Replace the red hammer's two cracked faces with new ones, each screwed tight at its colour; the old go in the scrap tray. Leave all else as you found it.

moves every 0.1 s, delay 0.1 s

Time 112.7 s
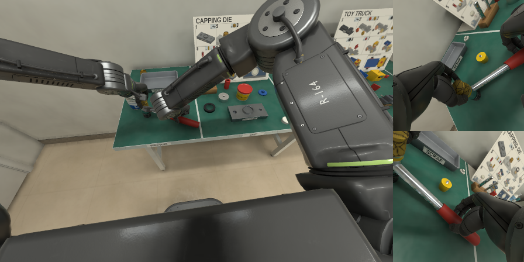C556 R483612342500600500527500596020t513521604i520553605m505553605r491536547l482535543e539524316 L447597350487599502487500401019t511483604i513441605m505462553r492464547l482465543e405511281

L502499499508448499500
L502499498507448499500
L501500499498513501500
hold
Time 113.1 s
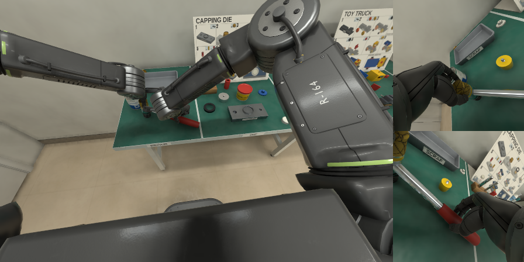C556 R483612342500600500527500596020t513521604i520553605m505554605r491536547l482535543e539524316 L447597351487599504541509409019t512483604i513441605m505462553r492464547l482465543e412513288

L500500498496531501500t504493499
L500500498
Lt501492498i501510498
L502500500500498500500t499496499i500505499
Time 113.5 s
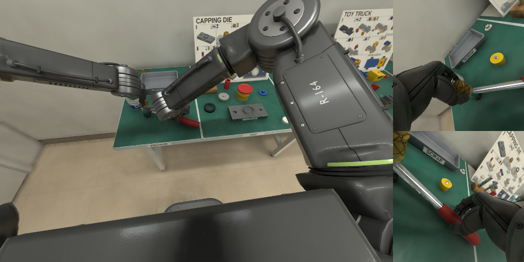C556 R483612342500600500527500596020t513521604i520553605m505554605r491536547l482535543e539524316 L447597351487599503518506402019t515483605i513440605m505462553r492464547l482465543e407515285

Lt499500500i500501500
Lt500501500i501499500
Lt500502500i501498500
Lt500502500i500498500
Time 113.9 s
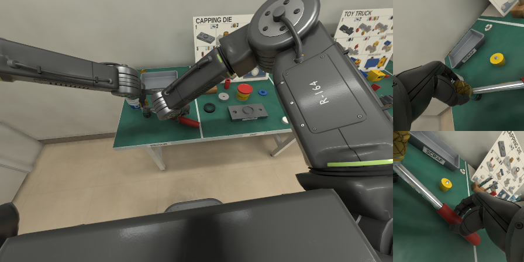C556 R483612342500600500527500596020t513521604i520553605m505554605r491536547l482535543e539524316 L447597351487599503520506402021t514484604i512439605m505462553r492464547l482465543e407515285

hold
Li500499500m500501502r500500501l500500501
Li500499500m500501505r500501503l500501503
Lt499500500l501503504
Lm500500505r500502505l500501503
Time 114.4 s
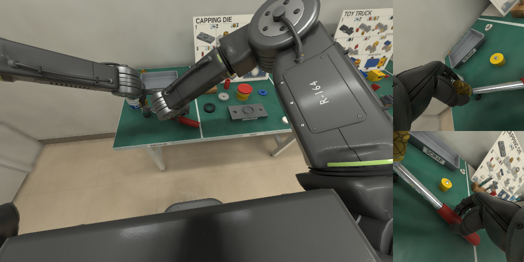C556 R483612342500600500527500596020t513521604i520553605m505554605r491536547l482535543e539524316 L447597350487599503520506402023t514485604i513437605m505463556r492465549l482465544e407515285

Lm500500505r500500503l501502503
Lr500500503
Lr500500503l501501502
Lr500500502
Lr500500502
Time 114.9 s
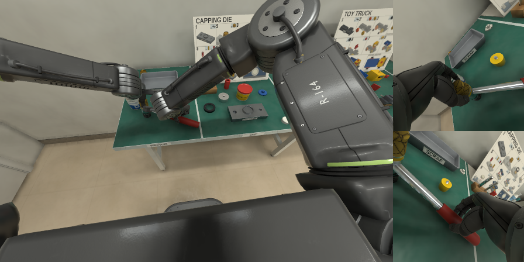C556 R483612342500600500527500596020t513521604i520553605m505554605r491536547l482535543e539524316 L447597350487599503520506402023t513485604i513436605m505463562r492466554l483468548e407515285

Ll500500501
hold
Ll500499501
hold
L501499499499506500500
L500499499498518501500
L500499499496530501500
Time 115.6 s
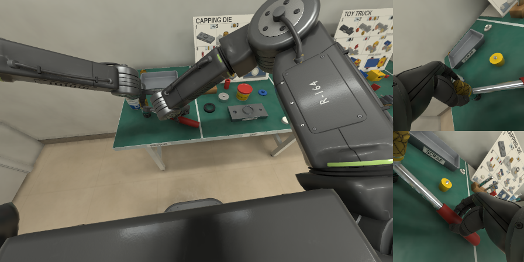C556 R483612342500600500527500596020t513521604i520553605m505554605r491536547l482535543e539524316 L447597350487599503517505402023t513485604i513436605m505463562r492466555l482467550e407515285

L500499499495537501500
L500499499495541501500
L500499499495542501500
L500499500496536501500
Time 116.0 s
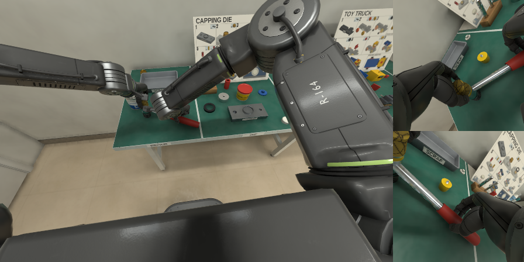C556 R483612342500600500527500596020t513521604i520553605m505554605r491536547l482535543e539524316 L447597350486599502478499402023t513485604i513436605m505463562r492466555l482467550e402515281

L501499501498524500500
L501498501
hold
hold
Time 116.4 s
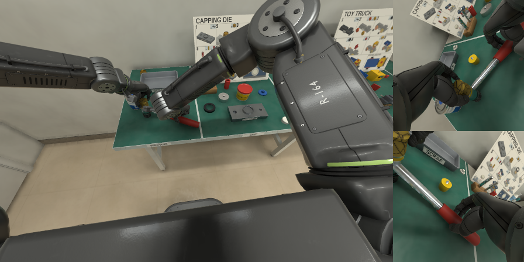C556 R483612342500600500527500596020t513521604i520553605m505554605r491536547l482535543e539524316 L447597350487599503453497412023t513485604i513436605m505463562r492466555l482467550e400515279

hold
Rt503519494i498490497m500493497 L501500499
hold
hold
hold
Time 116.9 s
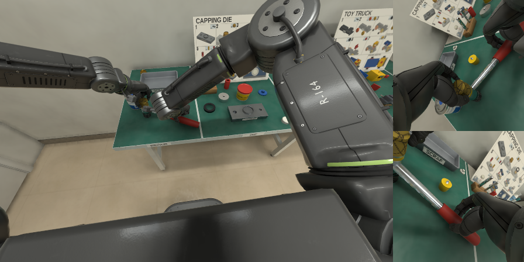C556 R483612342500600500527500596019t513522604i520554605m505554605r491536547l482535543e539524316 L447597350487599503453497412023t513486604i513436605m505463562r492466555l482467550e400515278

Lt500495500i500505500
hold
Lt500495500
Lt500498500
Lt500493499i501507499m500500499r500500499l500500499
Lt500491498i501509498m500500497r500500497l500500498
hold
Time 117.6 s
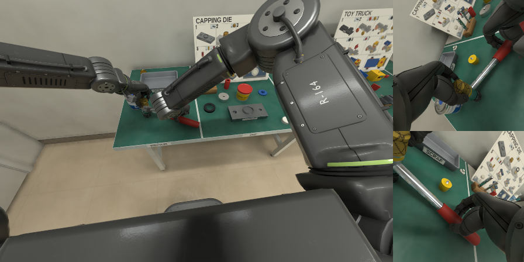C556 R483612342500600500527500596019t513522604i520554605m505554605r491536547l482535543e539524316 L447597350487599503453497412019t513482605i513439605m505463561r492466555l482467549e400515278

Lt501490498i501510498m500500497l501500498
Lm500500497r500500498l501500498
Lr500500498
hold
Lm500500497r500500498l500500498
